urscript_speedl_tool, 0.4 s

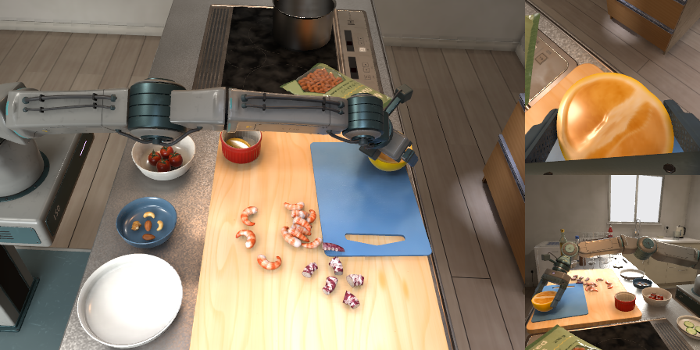R 292 720 761, 47 75 47, 71 0 -71, 102. Camera 1637, 2 73 68, 100 -3 0

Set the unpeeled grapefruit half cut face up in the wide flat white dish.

speedl(in_tool([0.000, 0.000, 0.003, 0.00, 0.00, 0.00]), a=5)
rq_move(43)
